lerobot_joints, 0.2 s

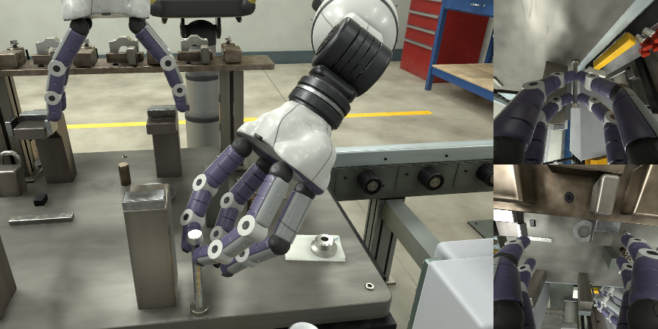R joints 88 33 -80 95 88 -98 -32, 720 -207 332, 0 0 -100, -7 100 0, 202, tips 29 -117 235, 29 116 235, -29 116 235, -29 -116 235. L joints 77 -1 -72 24 -78 56 34, 1048 -60 206, 26 -63 -73, 92 39 0, 0, tips 30 13 235, 29 -10 235, -29 -18 235, -29 16 235. Torso joints 495. Camera 1518 -96 572, -88 15 -44, 17 99 0
{"right_j1.pos": 87.6, "right_j2.pos": 32.9, "right_j3.pos": -80.3, "right_j4.pos": 95.3, "right_j5.pos": 88.4, "right_j6.pos": -98.4, "right_j7.pos": -32.1, "right_grip.pos": 100, "right_thumb_x.pos": 29.5, "right_thumb_y.pos": -116.6, "right_thumb_z.pos": 234.7, "right_index_x.pos": 29.5, "right_index_y.pos": 116.4, "right_index_z.pos": 234.7, "right_middle_x.pos": -29.5, "right_middle_y.pos": 116.4, "right_middle_z.pos": 234.7, "right_ring_x.pos": -29.5, "right_ring_y.pos": -116.4, "right_ring_z.pos": 234.7, "left_j1.pos": 76.8, "left_j2.pos": -1.3, "left_j3.pos": -71.7, "left_j4.pos": 23.8, "left_j5.pos": -78.0, "left_j6.pos": 56.2, "left_j7.pos": 34.4, "left_grip.pos": 0, "left_thumb_x.pos": 29.5, "left_thumb_y.pos": 12.7, "left_thumb_z.pos": 234.7, "left_index_x.pos": 29.5, "left_index_y.pos": -9.5, "left_index_z.pos": 234.8, "left_middle_x.pos": -29.5, "left_middle_y.pos": -18.2, "left_middle_z.pos": 234.6, "left_ring_x.pos": -29.5, "left_ring_y.pos": 15.9, "left_ring_z.pos": 234.9, "t1.pos": 494.6}

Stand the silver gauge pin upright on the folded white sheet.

{"right_j1.pos": 87.6, "right_j2.pos": 32.9, "right_j3.pos": -80.3, "right_j4.pos": 95.3, "right_j5.pos": 88.4, "right_j6.pos": -98.4, "right_j7.pos": -32.1, "right_grip.pos": 100, "right_thumb_x.pos": 29.5, "right_thumb_y.pos": -116.6, "right_thumb_z.pos": 234.7, "right_index_x.pos": 29.5, "right_index_y.pos": 116.3, "right_index_z.pos": 234.7, "right_middle_x.pos": -29.5, "right_middle_y.pos": 116.3, "right_middle_z.pos": 234.7, "right_ring_x.pos": -29.5, "right_ring_y.pos": -116.3, "right_ring_z.pos": 234.7, "left_j1.pos": 77.0, "left_j2.pos": -0.8, "left_j3.pos": -71.9, "left_j4.pos": 24.9, "left_j5.pos": -78.2, "left_j6.pos": 56.3, "left_j7.pos": 35.3, "left_grip.pos": 0, "left_thumb_x.pos": 29.5, "left_thumb_y.pos": 10.6, "left_thumb_z.pos": 233.8, "left_index_x.pos": 29.5, "left_index_y.pos": -5.5, "left_index_z.pos": 233.3, "left_middle_x.pos": -29.5, "left_middle_y.pos": -13.3, "left_middle_z.pos": 233.0, "left_ring_x.pos": -29.5, "left_ring_y.pos": 10.7, "left_ring_z.pos": 233.1, "t1.pos": 494.6}
